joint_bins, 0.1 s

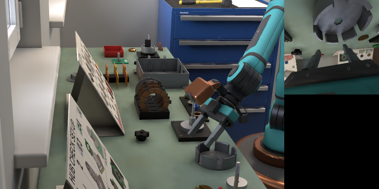R joints -65 12 105 -44 28 61, 471 711 71, 55 42 -72, -61 80 0, 70. Base. Camera 531 2014 676, 8 -94 -34, -99 -10 3

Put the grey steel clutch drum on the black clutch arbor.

125 127 131 125 127 131 162 128 128 128
